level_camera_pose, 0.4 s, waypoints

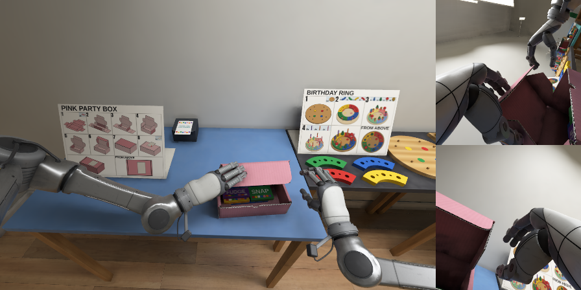R 273 477 357, -14 50 86, 7 -86 51, 44, tips 14 21 134, 25 81 136, 7 81 136, -11 81 132. L 38 464 363, 53 45 72, -68 73 5, 82, tips 11 -2 134, 24 -101 135, 7 -99 135, -11 -93 132. Base. Head 0 41. Camera 1427, 0 66 75, 100 0 0
R568619339486550586507414551044t500500500i500500500m500500500r500500500 L510616341553545572432573505082t500500500i500500500m500500500r500500500 B500500500 E500500

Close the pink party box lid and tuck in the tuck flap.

R565613331486552584498415552048t500498500i500501500m500501500r500503500 L510616341553545572431572505077t500498500i501502500m500502500
